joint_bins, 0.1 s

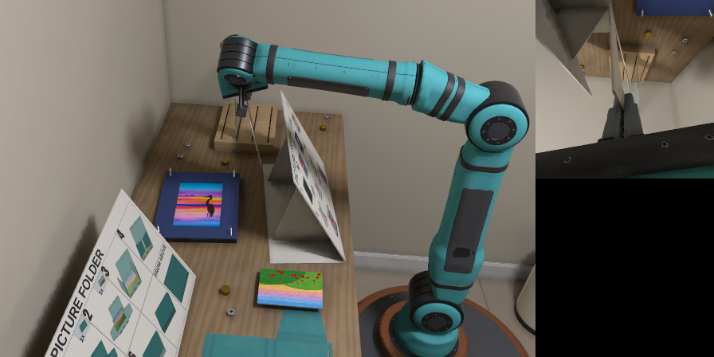R joints -40 -3 92 -41 88 67, 598 255 326, 47 -47 -75, 50 84 -21, 2. Base. Camera -342 1015 1001, 59 -53 -61, -65 -76 4

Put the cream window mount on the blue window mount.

118 128 134 117 126 123 0 128 128 128
